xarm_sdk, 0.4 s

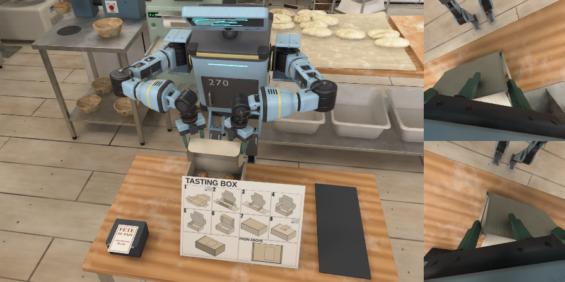R 430 -97 197, -4 7 -100, -52 85 8, 61. L 432 82 196, -4 -6 -100, 56 83 -7, 60. Base. Camera 1533 234 1164, -75 -17 -64, -19 98 -4
right.set_servo_cartesian([430.1, -97.1, 196.5, 175.5, 0.4, -148.7])
right.set_gripper_position(471)
left.set_servo_cartesian([431.7, 81.5, 196.0, -175.8, 0.2, 146.0])
left.set_gripper_position(464)
base.move(0.0, 0.0, 0.0)

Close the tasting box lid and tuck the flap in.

right.set_servo_cartesian([474.2, -97.2, 158.2, 169.3, -8.9, -147.5])
right.set_gripper_position(469)
left.set_servo_cartesian([476.1, 80.9, 158.2, -169.3, -9.3, 144.9])
left.set_gripper_position(471)
